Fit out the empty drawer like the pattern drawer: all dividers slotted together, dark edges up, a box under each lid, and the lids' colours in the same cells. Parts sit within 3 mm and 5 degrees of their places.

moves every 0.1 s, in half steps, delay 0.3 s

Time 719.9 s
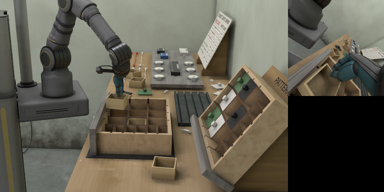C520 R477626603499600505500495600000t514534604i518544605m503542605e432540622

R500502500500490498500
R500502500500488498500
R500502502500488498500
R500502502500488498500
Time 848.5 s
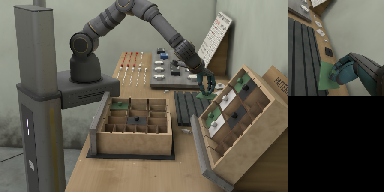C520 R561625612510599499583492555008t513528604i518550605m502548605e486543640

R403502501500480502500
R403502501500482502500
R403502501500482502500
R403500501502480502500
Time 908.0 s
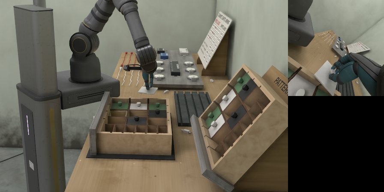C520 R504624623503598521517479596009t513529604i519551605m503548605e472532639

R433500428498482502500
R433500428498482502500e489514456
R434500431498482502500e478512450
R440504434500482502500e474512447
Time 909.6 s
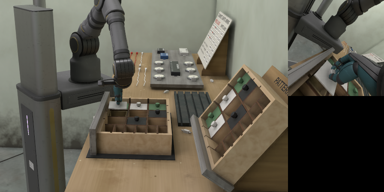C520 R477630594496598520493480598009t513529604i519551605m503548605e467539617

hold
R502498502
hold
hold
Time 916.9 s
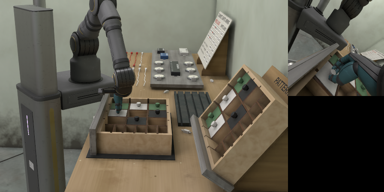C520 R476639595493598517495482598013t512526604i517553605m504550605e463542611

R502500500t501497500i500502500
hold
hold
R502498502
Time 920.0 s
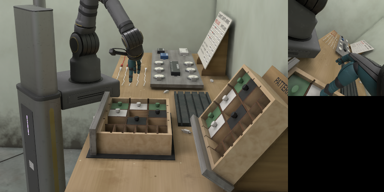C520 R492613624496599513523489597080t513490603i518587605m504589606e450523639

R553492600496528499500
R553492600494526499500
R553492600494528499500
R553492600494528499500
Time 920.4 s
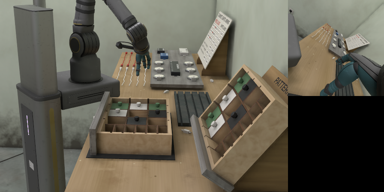C520 R500611641498599510538492592080t513490603i518587605m504589606e444521648

R553490600496528499500
R552490602496526499500
R554490602496526499500
R555490600496528499500
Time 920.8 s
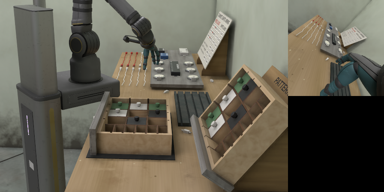C520 R509610658499600507553495585080t513490603i518587605m504589606e439521654

R555490600496528497500
R555490598494528497500
R552492593494526499500
R549492585496524499500
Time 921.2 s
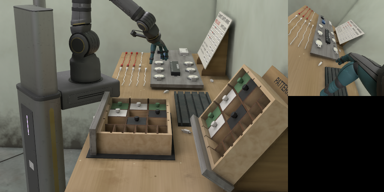C520 R518608675499600504565498576080t513490603i518587605m504589606e437521656

R541492571498518500500
R533492558498514498500
R521494536
R511498518
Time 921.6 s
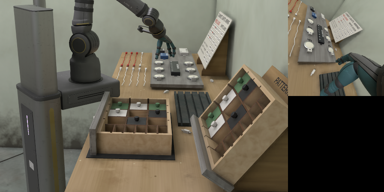C520 R526607690499600500576501565080t513490603i518587605m504589606e442521656

hold
hold
hold
hold
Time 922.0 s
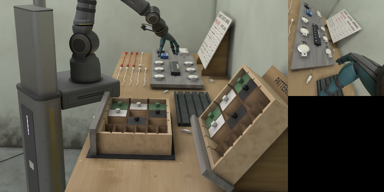C520 R529606696500600500579501561080t513490603i518587605m504589606e446521656

hold
hold
R502500498
hold
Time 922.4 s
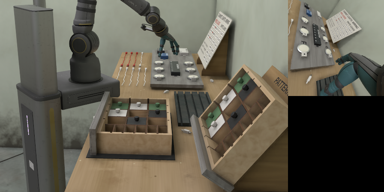C520 R529606696500600500579500561080t513490603i518587605m504589606e446521656

hold
hold
hold
hold
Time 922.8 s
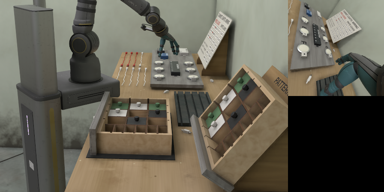C520 R529606696500600500579500561080t513490603i518587605m504589606e446521656

done
